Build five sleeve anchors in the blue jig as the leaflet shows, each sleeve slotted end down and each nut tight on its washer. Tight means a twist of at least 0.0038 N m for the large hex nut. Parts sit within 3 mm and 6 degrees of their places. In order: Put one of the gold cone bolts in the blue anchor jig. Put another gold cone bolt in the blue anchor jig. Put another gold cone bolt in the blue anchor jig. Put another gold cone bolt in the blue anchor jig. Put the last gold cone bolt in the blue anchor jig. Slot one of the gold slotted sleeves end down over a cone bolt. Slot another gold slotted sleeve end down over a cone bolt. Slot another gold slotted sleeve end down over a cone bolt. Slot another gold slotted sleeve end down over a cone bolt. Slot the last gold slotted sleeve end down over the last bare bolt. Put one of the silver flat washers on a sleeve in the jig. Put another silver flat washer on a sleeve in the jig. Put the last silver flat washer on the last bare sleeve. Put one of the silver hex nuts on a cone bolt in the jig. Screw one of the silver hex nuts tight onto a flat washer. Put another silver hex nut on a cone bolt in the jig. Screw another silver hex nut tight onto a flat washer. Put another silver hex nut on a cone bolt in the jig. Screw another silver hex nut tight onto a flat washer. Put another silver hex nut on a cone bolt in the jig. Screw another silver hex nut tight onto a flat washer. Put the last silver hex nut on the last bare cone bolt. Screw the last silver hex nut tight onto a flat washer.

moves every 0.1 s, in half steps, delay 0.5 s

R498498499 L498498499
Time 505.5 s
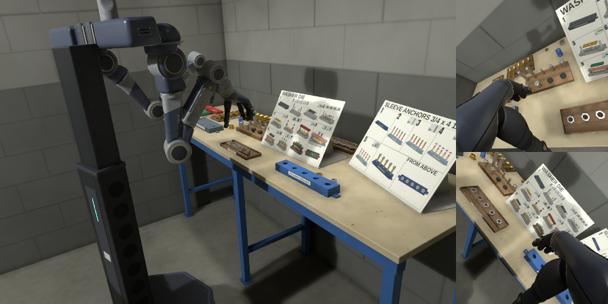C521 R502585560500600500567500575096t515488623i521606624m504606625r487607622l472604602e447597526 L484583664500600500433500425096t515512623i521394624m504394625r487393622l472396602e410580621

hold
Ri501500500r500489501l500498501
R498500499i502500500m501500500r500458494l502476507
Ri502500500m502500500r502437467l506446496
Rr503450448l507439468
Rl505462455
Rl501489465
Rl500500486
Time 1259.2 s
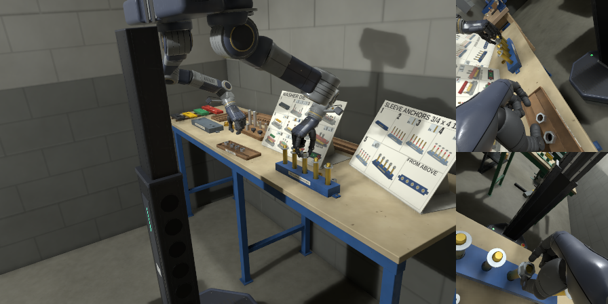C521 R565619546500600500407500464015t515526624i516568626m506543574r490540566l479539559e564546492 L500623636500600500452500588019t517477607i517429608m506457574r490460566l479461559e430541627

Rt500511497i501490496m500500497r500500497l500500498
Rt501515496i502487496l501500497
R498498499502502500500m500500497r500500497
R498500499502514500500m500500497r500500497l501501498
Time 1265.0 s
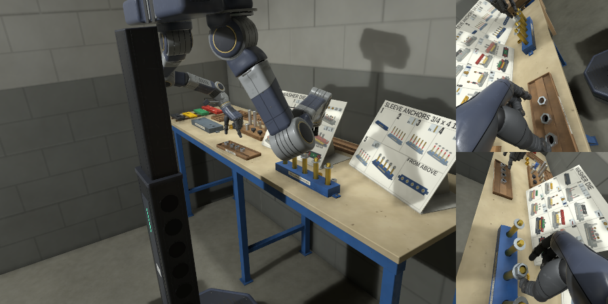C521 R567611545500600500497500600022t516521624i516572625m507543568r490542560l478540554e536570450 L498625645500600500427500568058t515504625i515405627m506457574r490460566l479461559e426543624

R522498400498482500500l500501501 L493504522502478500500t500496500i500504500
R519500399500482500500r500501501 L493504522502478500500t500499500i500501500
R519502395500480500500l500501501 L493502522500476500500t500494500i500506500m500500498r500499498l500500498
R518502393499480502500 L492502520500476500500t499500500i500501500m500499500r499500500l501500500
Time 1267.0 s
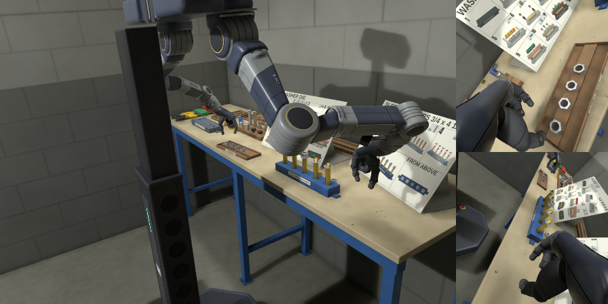C521 R591612466500600500465500593023t516520624i515573625m507543574r490541566l478539560e532555422 L493629666500600500400500502030t515485624i515424625m506456573r490460565l479461559e419546618

L493510496500498500500t500499500
L488516493500494500500t500494500i500505500m500500499r500500499l500500499
L485522487500492500500t500497500i500503500r500500499l501500500
L482526486500492500500t500497500i500503500e491510486
L483528490500492500500t500495499i500506499m500500497r500500498l500500498
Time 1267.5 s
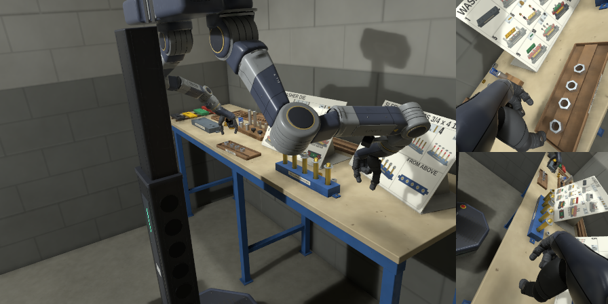C521 R592612465500600500465501594023t516520624i515573625m507543574r490541566l478539560e532554422 L492629666500600500400500502033t515486624i515420625m506457575r490460566l478461560e419546618

L488526493t500499500i500502500m500500501r500500501l500500501
L492524494500498500500t500495500i500505500m500500499r500500499l500500499
L495518497502498500500t500500501i500501500m500500502r500500501l500500501
L497516497t500495499i500505499m500500499r500500499l500500499
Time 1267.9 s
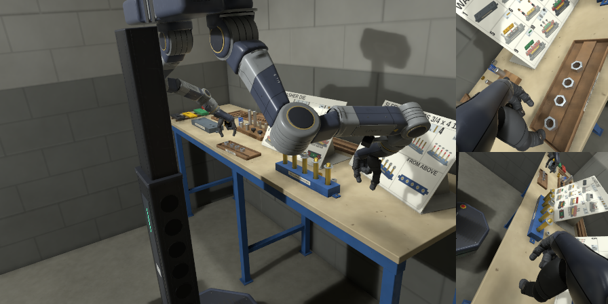C521 R592612465500600500465501594023t516520624i515573625m507543574r490541566l478539560e532554422 L490633665500600500400500498028t515483624i515423625m506457574r490460566l479461559e418548616

L498512499t500501500i500498500m500500501r500500501l500500501
L500508500m500500501
L500504500
hold
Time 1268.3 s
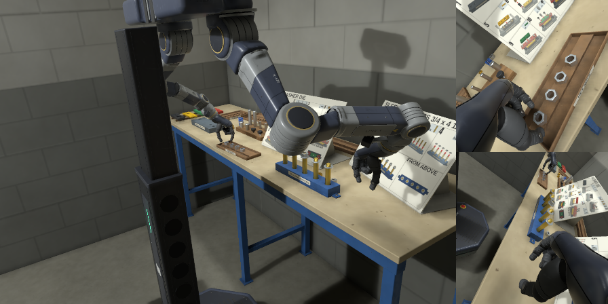C521 R592612465500600500465501594023t516520624i515573625m507543574r490541566l478539560e532555422 L488639663500600500400500494022t515479624i515428625m506457573r490460565l479461559e418552613

hold
Lt500496500i500503500
Li500504500
Lt500496500
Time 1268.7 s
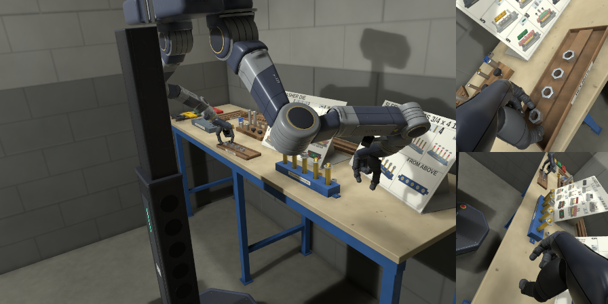C521 R592612465500600500465501594023t516520624i515573625m507543574r490541566l478539560e532555422 L488642663500600501400500494022t515479624i515427625m506457574r490460566l478461560e419553612

Lt500496500i500504500
Li500504500
Lt500497500i500504500
Lt500497500i500504500
Lt500497500i500504500
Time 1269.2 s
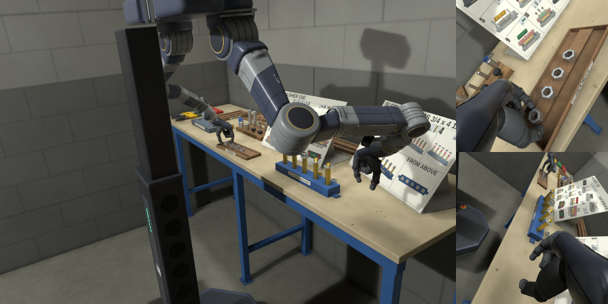C521 R592612465500600500465501594023t516520624i515573625m507543574r490541566l478539560e532555422 L488642663500600501400500494017t515476624i515429625m506457574r490460566l478461560e419553612

Lt500496500i499500500
L498500499t500501500i500501500
Lt500497499i500505499m500500499r500500499l501500499
Lt500496499i501508498m500500497r500500497l501500497
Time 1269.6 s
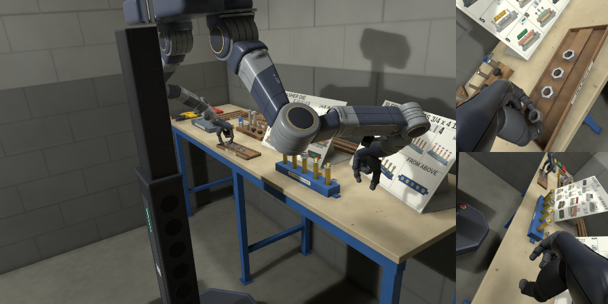C521 R592612465500600500465501594023t516520624i515573625m507543574r490541566l478539560e532555422 L488642663500600501400500494012t515472624i516433625m506457574r490460566l478461560e419553612

Li500506499
Lm500500497r500500497l500500497
Lt500495499i501505499m500500497r500500497
Lm500500497l500499498
Lm500500497r500499498
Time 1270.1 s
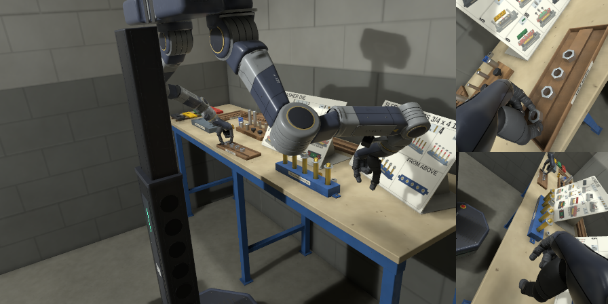C521 R592612465500600500465501594023t516520624i515573625m507543574r490541566l478539560e532555422 L488642663500600501400500494011t515471624i515434626m506457574r490460566l479461560e419553612

Lm500499498l500499499
Li500506499m500499498r500499499l500499499
Lt500495499r499499498
Li501506498l500500499
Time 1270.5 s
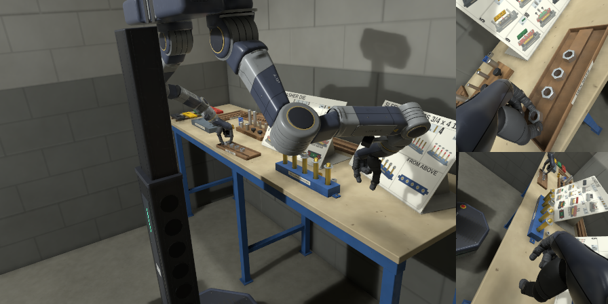C521 R592612465500600500465501594023t516520624i515573625m507543574r490541566l478539560e532555422 L488642663500600501400500494010t515471624i515435626m506457570r490460562l479461556e419553612

L498498500i501506498m500500499
L498494500
L498490499t501494499
L498486499l501500499
L500482498t501495499i501504499
